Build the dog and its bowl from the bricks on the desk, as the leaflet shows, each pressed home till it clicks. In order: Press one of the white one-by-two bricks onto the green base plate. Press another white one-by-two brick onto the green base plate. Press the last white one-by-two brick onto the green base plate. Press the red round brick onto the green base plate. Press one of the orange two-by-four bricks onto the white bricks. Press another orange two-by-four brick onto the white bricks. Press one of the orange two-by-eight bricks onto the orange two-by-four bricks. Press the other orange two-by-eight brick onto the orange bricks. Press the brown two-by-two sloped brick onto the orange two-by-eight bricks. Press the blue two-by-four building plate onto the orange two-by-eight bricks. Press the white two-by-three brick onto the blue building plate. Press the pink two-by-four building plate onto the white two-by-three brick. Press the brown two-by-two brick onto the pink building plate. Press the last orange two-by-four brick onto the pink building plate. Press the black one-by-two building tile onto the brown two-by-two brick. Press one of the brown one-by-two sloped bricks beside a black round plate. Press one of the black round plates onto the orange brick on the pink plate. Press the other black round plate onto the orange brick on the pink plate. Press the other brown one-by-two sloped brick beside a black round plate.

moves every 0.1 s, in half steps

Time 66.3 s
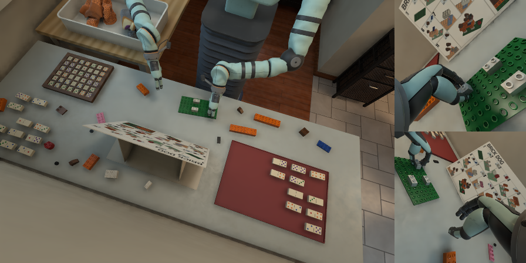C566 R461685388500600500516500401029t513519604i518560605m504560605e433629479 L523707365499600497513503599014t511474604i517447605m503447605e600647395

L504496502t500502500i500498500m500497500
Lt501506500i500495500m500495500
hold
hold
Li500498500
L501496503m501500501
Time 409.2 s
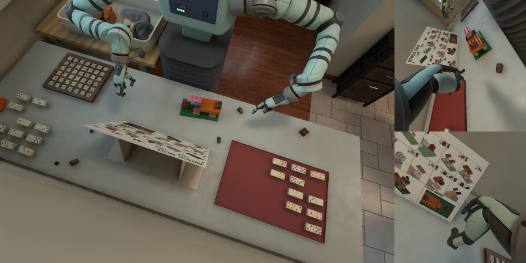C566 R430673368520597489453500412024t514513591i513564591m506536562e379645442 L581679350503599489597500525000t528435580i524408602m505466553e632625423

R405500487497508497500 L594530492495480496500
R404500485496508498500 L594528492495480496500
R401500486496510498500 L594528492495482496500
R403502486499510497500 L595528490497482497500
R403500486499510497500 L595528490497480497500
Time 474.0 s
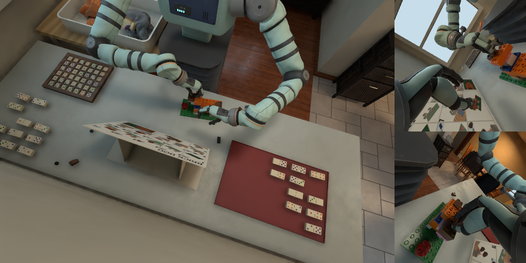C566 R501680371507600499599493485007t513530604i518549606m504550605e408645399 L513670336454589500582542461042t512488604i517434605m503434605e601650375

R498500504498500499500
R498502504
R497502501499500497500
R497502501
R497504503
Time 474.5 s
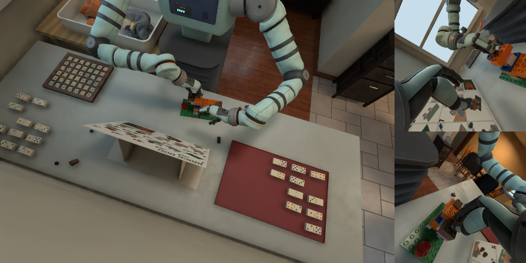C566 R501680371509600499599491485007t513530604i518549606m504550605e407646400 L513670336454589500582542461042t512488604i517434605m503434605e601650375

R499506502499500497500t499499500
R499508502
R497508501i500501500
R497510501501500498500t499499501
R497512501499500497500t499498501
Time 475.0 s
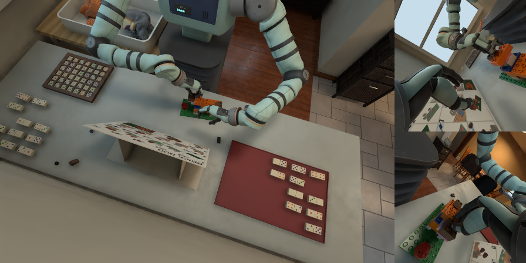C566 R501681371511599499598489485007t514530604i518549605m504550605e407647401 L513670336454589500582542461042t512488604i517434605m503434605e601650375

Ri500501500
R497514501499500497500
R497516501
R497516501t498497501m499500501
R499518502500500500500
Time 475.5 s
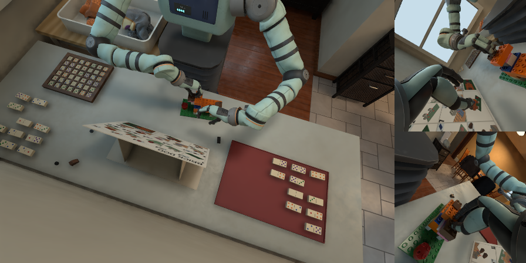C566 R501681372514599498598486486007t513530604i517550605m503549605e406648402 L512670337455589500582542461042t512488604i517434605m503434605e601650375

R499520502
R497522501498500499500t498497501
Ri501501501m500502502
R499524502500500500500m500502501
R500526500m500503501
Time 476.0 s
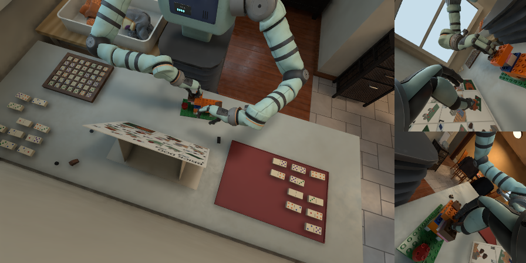C566 R501681371516599498598484485006t512530605i518549605m503548605e406649403 L512670337455589500582542461042t512488604i517434605m503434605e601650375

R499528502m500503501
R500498500m500504501
Rt498496500
Rt500498500
Rt501500500i500499500m500501501
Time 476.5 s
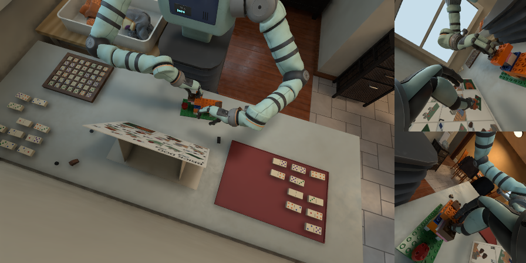C566 R501681371515599498598485485010t512527605i518550606m503550605e406648403 L513670336454589500582542461042t512488604i517434605m503434605e601650375

Rt501501500i499499500
Rm500500501
R498498504
R498494504
R501492503t500501500
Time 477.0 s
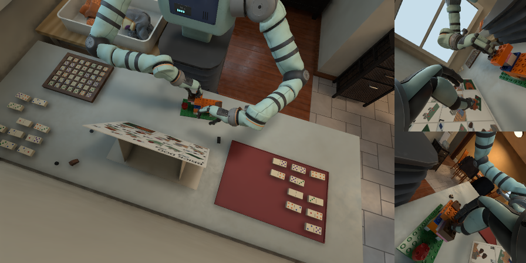C566 R501680371515599498598485485009t512528605i517549606m503550606e406648403 L513670336454589500582542461042t512488604i517434605m503434605e601650375

R504490502
R506490501m500499499
R509492500499498502500
R511496501501500503500
R511498501501500503500
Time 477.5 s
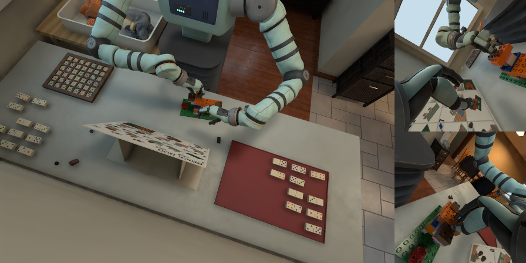C566 R503679371514599498598486486008t512529605i517549606m503549605e408647400 L513670336454589500582542461042t512488604i517434605m503434605e601650375

R511496501500500504500
R511496501500500504500
R509498500500500504500
R511498501500500504500
R511496501
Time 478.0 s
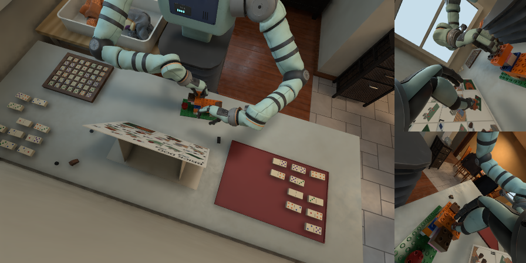C566 R507679370509600499599491486008t512529605i517549606m503549605e411645397 L513670336454589500582542461042t512488604i517434605m503434605e601650375

R509498500
R508500502
R510500502500500500500
R506502501
R502502501
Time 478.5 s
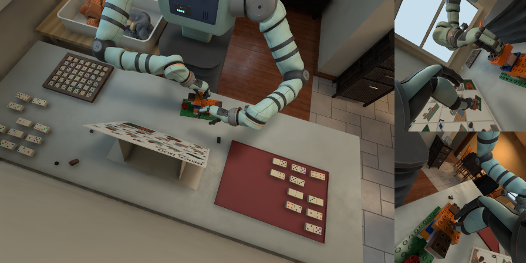C566 R509680370509600499599491486008t512529605i517549606m503549605e414645396 L513670336454589500582542461042t512488604i517434605m503434605e601650375

R499502502
R498502504
R498502504
hold
R499500502
R499502502
hold
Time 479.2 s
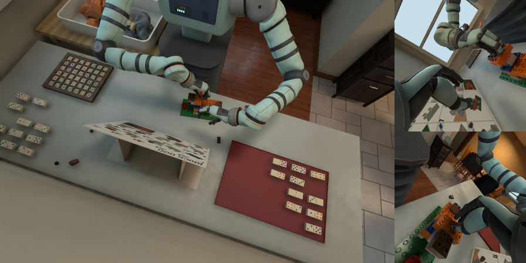C566 R509681370509600499599491486008t512529605i517549606m503549605e414646396 L513670336454589500582542461042t512488604i517434605m503434605e601650375

R499504502t500500499 L499498502
R501506503
hold
R499508502
R499508502
R499510502t501500501
hold
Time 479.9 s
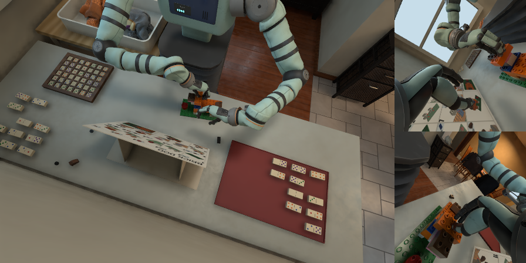C566 R509681370509600499599491486007t512529604i517549606m503549605e414646396 L512670336455589500582542461042t512488604i517434605m503434605e601650375

R501512503
R501514503
R502516501t502499501
R502518501
Rt502498501
R502498501
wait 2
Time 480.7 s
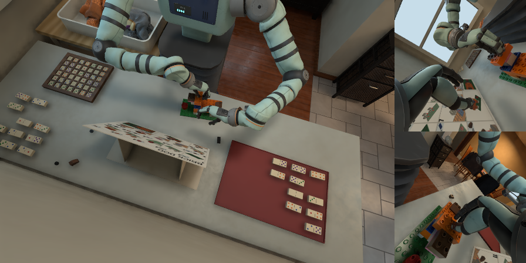C566 R509681370509600499599491486008t514529605i517549606m503549605e414646396 L513670336454589500582542461042t512488604i517434605m503434605e601650375

hold
hold
R498500504500500500500t499500500
R498496504 L502500501
R497486501 L506504501500498496500
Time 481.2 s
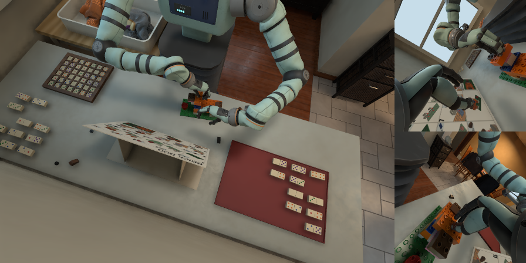C566 R509681370509600499599491486008t513529605i517549606m503549605e414646396 L513670336454589500582542461042t512488604i517434605m503434605e601650375

R487474494 L512512499502494490500
R467466481 L521522497503488484500
R452468469499506497500 L529530494503484479500
R447482471501516494500 L533532491504484477500
R445496477502522492500 L534534489505484476500
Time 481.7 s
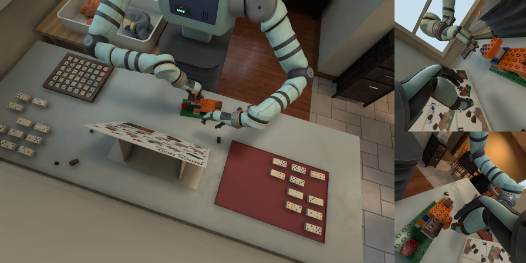C566 R502675365510599498598490482008t513529605i517549606m503549605e407641397 L519677334467594498590531470042t512488604i517434605m503434605e605647377

R443506481500526491500 L533536491505484476500
R444510483500530491500 L535536492505484476500
R446508484500530491500 L535536492505484476500
R448508485501530489500 L532538493504484477500
R447510482501530489500 L525546494502486481500
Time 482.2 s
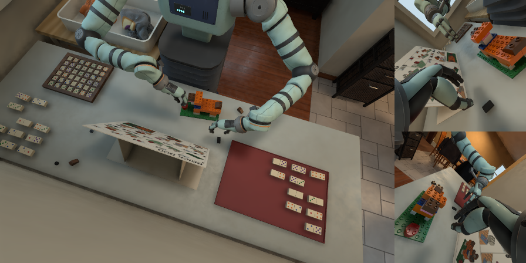C566 R485677359519598495587481455008t513529605i517549606m503549605e395645409 L530689331491600500599509487042t512488604i517434605m503434605e608644377

R448510483500530491500 L516556494501492487500
R450510484500528491500 L507564499501496494500
R457506487500524491500e487518538 L502558501
R471504491500516496500 L499542502
R484502497499508497500 L498522504
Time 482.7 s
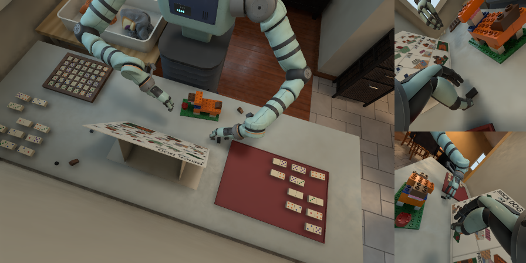C566 R474680354525596490573475436008t513529605i517549606m503549605e390649420 L532705330496600501600504491042t512488604i517434605m503434605e604650379

hold
R499498502
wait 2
Li500499500
Lt500505501i499494501m500508497
Lt501513501i498486501m501521485
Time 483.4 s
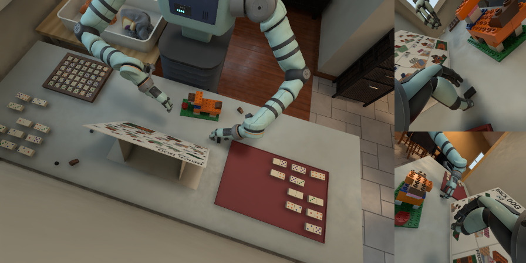C566 R473680354526596490572474435008t513529605i517549606m503549605e390650421 L532706330496600500600504491043t512489605i517432606m503436604e604650379

Lt500518500i496481499m501527469
Lt501517498i497485497m501520466
Lm501509475
hold
Li499497499m501500495
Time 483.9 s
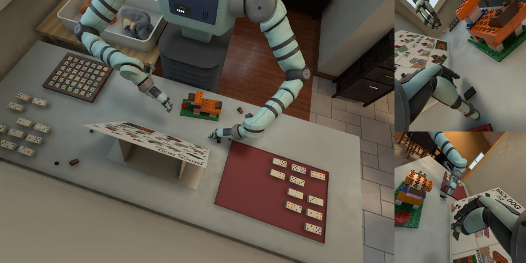C566 R473680354526596490572474435008t513529605i517549606m503549605e390650421 L532706330496600500600504491058t513510603i513415605m505464564e604650379

hold
hold
Lm500500499
Lt500493501i500504501
L499498502t500489498i500509499
Lt500486492i500511495
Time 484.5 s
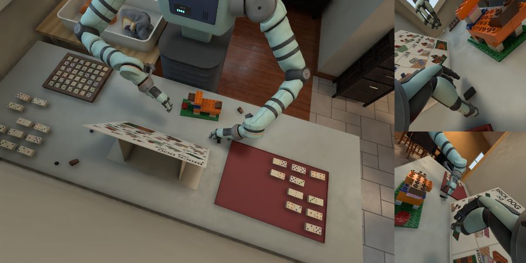C566 R473680354526596490572474435008t513529605i517549606m503549605e390650421 L532706330496600500600504491047t513501603i513419604m506463562e604650379

L499500502t500488487i500512488
L501502503t500490489i500511488
L501504503t500489493i501510492
L499504502t500490497i501510497
L499504502t500495499i500502499
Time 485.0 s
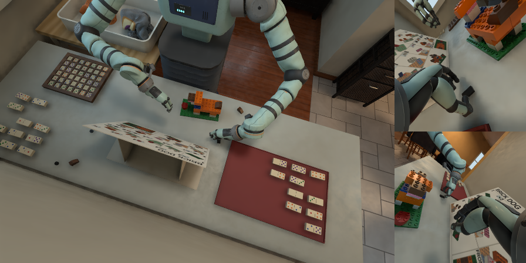C566 R473680354526596490572474435008t513529605i517549606m503549605e390650421 L532708330496600500600504491021t513484591i514437591m506463562e603651379

L499504502t500497499i500503499m500500499
L499506502t500501500i500503500m499500500
L499508502t500499500i500505500
L497512501t500498500m500500501
L497516501t500497500i500502500
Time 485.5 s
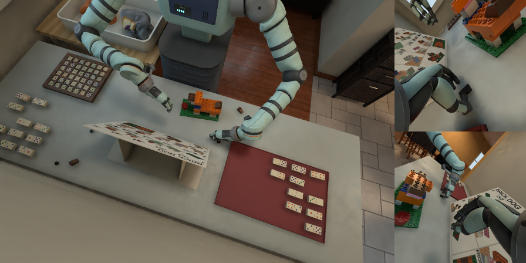C566 R473680354526596490572474435008t513529605i517549606m503549605e390650421 L532711330496600500600504491017t513482590i514441591m505463562e602653379

L497512501i500503499m500500499
L497506501t500501500i500500501m500500499
Lt501500500i500501500
Lt501499500i500499500m500500501
hold
Lt500499500i500499500
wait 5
L501498503
hold
